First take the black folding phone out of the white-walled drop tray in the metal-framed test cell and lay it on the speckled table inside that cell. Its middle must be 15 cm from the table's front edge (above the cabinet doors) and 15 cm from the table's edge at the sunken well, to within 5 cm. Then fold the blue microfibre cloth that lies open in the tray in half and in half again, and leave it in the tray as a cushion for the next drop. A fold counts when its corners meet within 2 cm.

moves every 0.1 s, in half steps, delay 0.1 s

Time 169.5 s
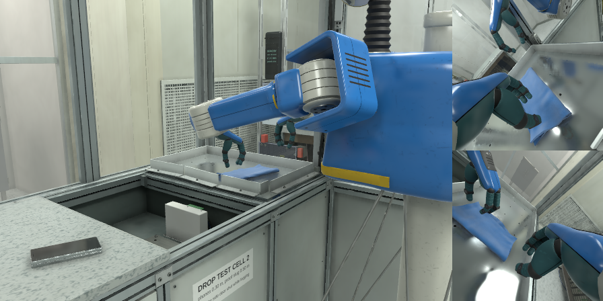C513 R557577619497600504437495578030t515524624i521570625m504569625e629590584 L508591605502600501421502439040t515481625i521426625m504426625e492537511

L502528502
L502534500500498498500
L502530498
R500496498 L502522498
L500516498
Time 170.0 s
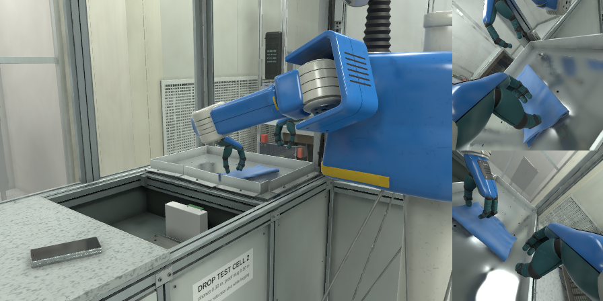C513 R557577620497600504437495578030t515524624i521570625m504569625e629590584 L508598606503600501421503439040t515481625i521426625m504426625e494540512

L500508498
hold
hold
Lt500494499i500505500m500505500
L500500498
L500502498t500495500i500505500m500505500
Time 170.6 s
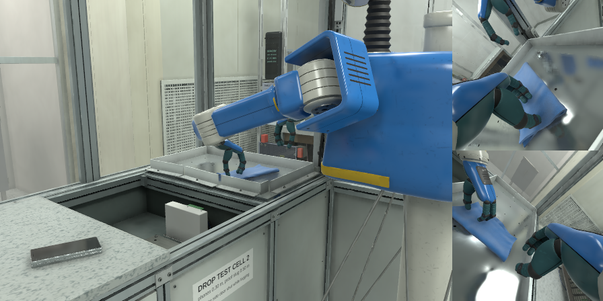C513 R557577620497600504437495578030t515524624i521570625m504569625e628590584 L508600606503600501421503439035t515478624i521428625m504428626e495541513

L502504498t500496500i500505500m500505500
L502506498i500505500m500505500
L502506496t500496500i500505500m500506500
L500506496t500496500i500505500m500505500
Lt500496500i500505500m500505500
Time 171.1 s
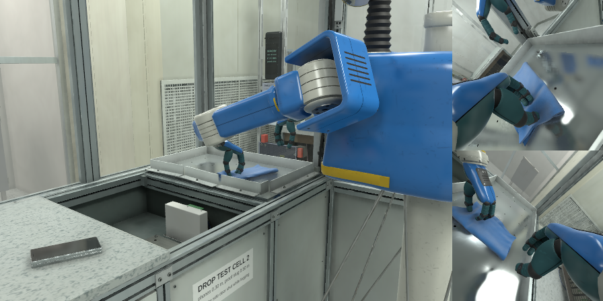C513 R557577619497600504437495578030t515524624i521570625m504569625e628590584 L508601606503600501421503439023t515473624i521435625m504435626e495542513

Lt500495500i500505500m500505500
Li500505500m500505500
Lt500495500i500505500m500505500
Lt500495500i500506500m500505500
Lt500494500i500506500m500506500
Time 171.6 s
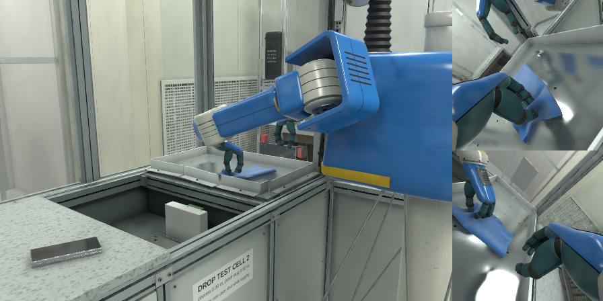C513 R557577619497600504437495578030t515524624i521570625m504569625e628590584 L508601606503600502421503439011t515468625i521442626m505442626e495542513

Lt500496500i500507500m500506500
Lt500498499i500508498m500507499
Li500508498m500507499
L500506496t501487497i499507498m500504498
Lt502474492i498514494m500507496
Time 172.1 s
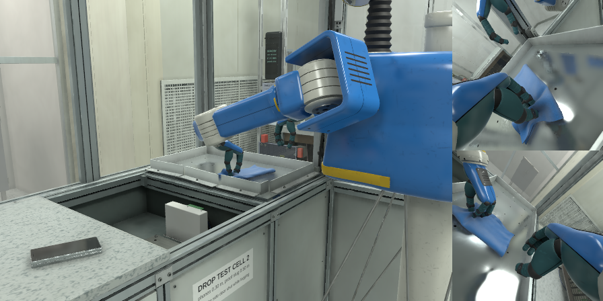C513 R557577619497600504437495578030t515524624i521570625m504569625e628590584 L508601606503600502421503439006t515470625i522448626m504449627e495542513

Lt504463484i497521489m500510493
Lt505461482i497523488m501512493
hold
hold
hold
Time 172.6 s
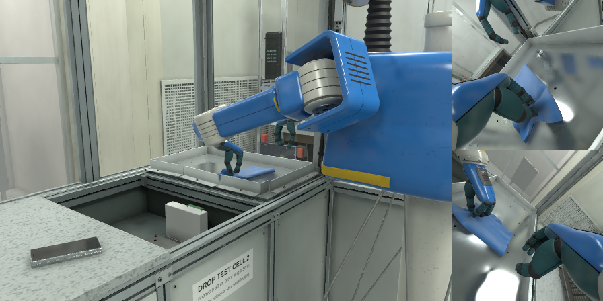C513 R557577619497600504437495578030t515524624i521570625m504569625e628590584 L508601606503600502421503439002t515466625i521449626m507449625e495542513

hold
L506486501500500502500
L513466507498500504500
L524442517495500507500
L539430528491500511500
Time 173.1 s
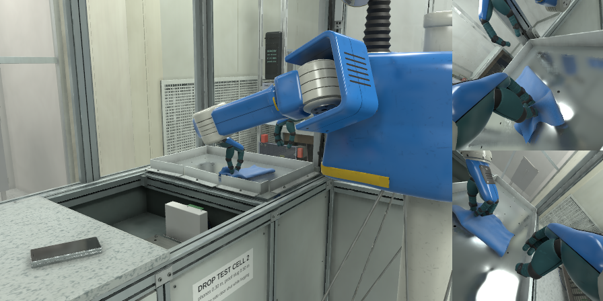C513 R557577620497600504437495578030t515524624i521570625m504569625e628590584 L509597607501600500421501438002t515466625i521449626m507449625e495540513

L557446542488498517500
L566476549484496522500
L560502548484494520500
L547520539486492518500
L531530525489494513500
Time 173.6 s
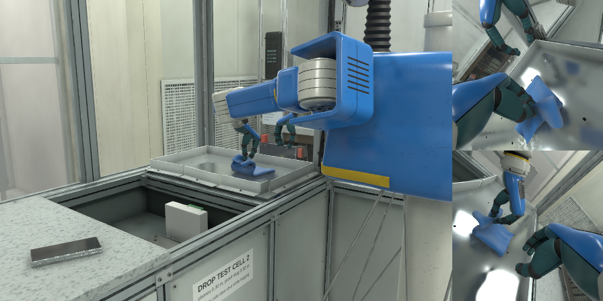C513 R557577620497600504437495578030t515524624i521570625m504569625e628590584 L523590618486598487425481437002t515466625i521449626m507450625e506530528

L524530515493496509500e556494532
L515526508497498506500e543494523
L509518505498498504500e534496518
L504510502
hold
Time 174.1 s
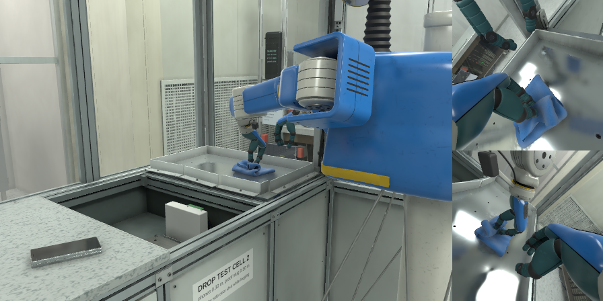C513 R557577620497600504437495578030t515524624i521570625m504569625e628590584 L528597622480596481428472436002t515467625i521449626m507450625e519529537

hold
hold
Lt504463483
Lt503473489i499513493m497505496
Lt501493497i500495499m497491500
Lt500508499i500483500m498482500
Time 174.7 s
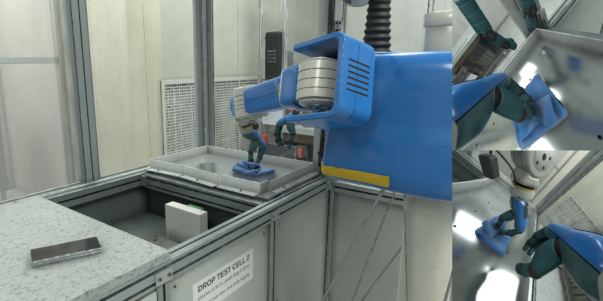C513 R557577620497600504437495578030t515524624i521570625m504569625e628590584 L527598622480596482428473436003t515466625i522448626m505448625e520529537

Lt500511499i499482500m499483500
Lt500513500i499485499m500488500
Li499495500m500496500
Lt500502500
Lt500499500i500502500m500501500
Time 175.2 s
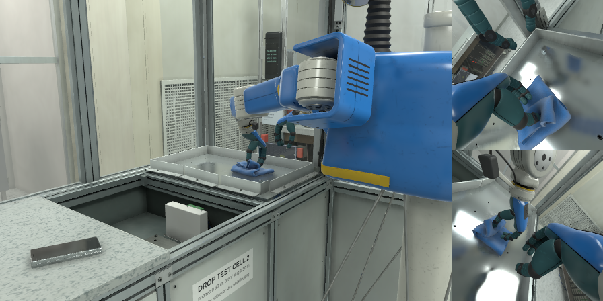C513 R557577620497600504437495578030t515524624i521570625m504569625e628590584 L527598622480596482428473436034t515477624i521429625m504429625e520529537

Lm500501500
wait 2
L500492496
L499474494504500498500
L499450494507500495500
L493424491511498491500e443464476
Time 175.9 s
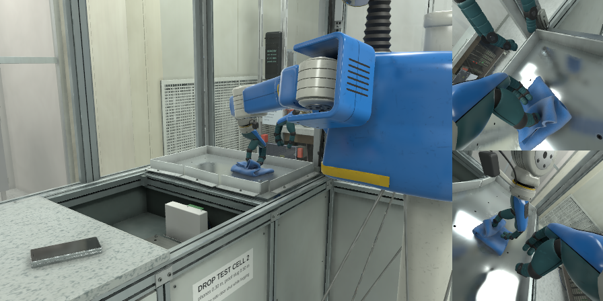C513 R557577620497600504437495578030t515524624i521570625m504569625e628590584 L528594622481597483428474436031t515476624i521431625m504430625e515527535

L490412487513496486500
L482432480513484486500
L477466474511472491500
L471488473509464493500
L468496469507462493500
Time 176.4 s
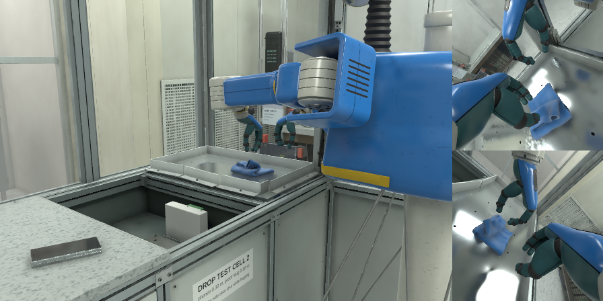C513 R557577620497600504437495578030t515524624i521570625m504569625e628590584 L524580619490599491434487426031t515476624i521431625m504430625e501521526

L466500468509462491500
L464502468509464493500
L464506466507466495500
L466512468508470497500e469494457
L471510473506478497500e476492463
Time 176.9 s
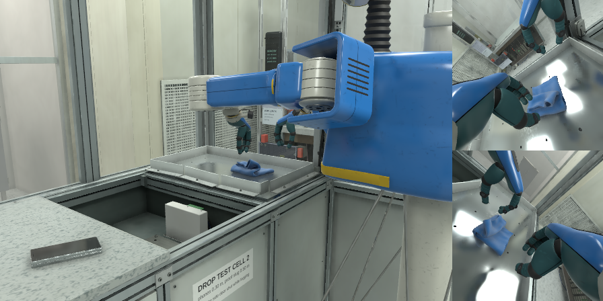C513 R557577620497600504437495578030t515524624i521570625m504569625e629590584 L515581611498600497464497407031t515476624i521431625m504430625e487520509

L480506480504484498500e485498476
L488502487
L497500494502496500500
hold
hold
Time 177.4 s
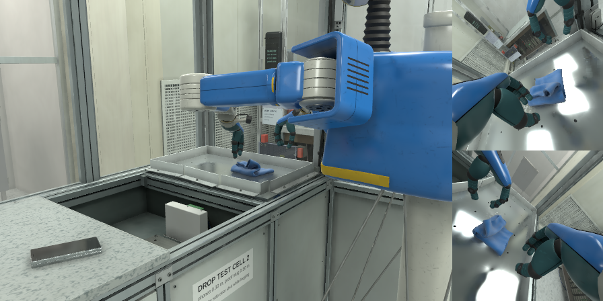C513 R557577620497600504437495578030t515524624i521570625m504569625e629590584 L511583608500600500474500404031t515476624i521431625m504430625e484519506

L502520498
L504544500500502500500
L513554509
L524544519
L542526531500500500500
